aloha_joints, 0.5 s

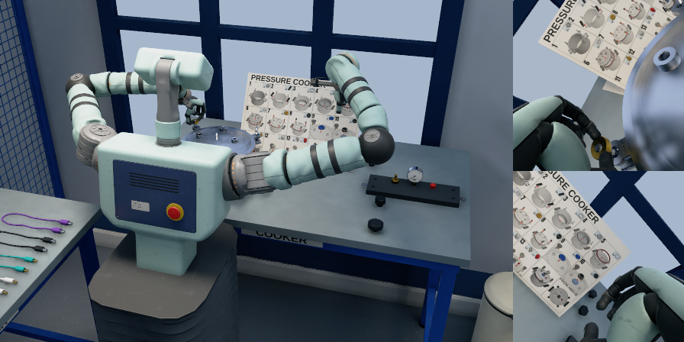R joints 70 107 -32 112 123 -91 61, 463 -378 1143, 0 0 -100, 100 0 0, 9, tips 14 24 91, 15 55 92, 6 36 62. L joints 95 65 -66 122 95 -92 89, 493 111 1022, 2 7 -100, -94 34 0, 9, tips 15 -23 91, 15 -53 92, 5 -38 53. Torso joints 204. Base. Camera -1162 -621 1924, 81 26 -52, 29 -96 -1
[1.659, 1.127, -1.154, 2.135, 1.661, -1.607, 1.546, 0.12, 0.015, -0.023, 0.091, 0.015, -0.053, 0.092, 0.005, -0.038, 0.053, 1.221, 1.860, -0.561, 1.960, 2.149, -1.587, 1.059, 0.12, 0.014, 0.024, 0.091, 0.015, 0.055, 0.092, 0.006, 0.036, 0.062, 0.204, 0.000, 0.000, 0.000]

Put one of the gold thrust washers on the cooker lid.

[1.631, 1.119, -1.165, 2.144, 1.618, -1.593, 1.554, 0.00, 0.015, -0.028, 0.088, 0.016, -0.047, 0.089, 0.005, -0.038, 0.053, 1.221, 1.859, -0.561, 1.960, 2.149, -1.587, 1.059, 0.12, 0.014, 0.024, 0.091, 0.014, 0.056, 0.092, 0.006, 0.036, 0.062, 0.204, 0.000, 0.000, 0.000]
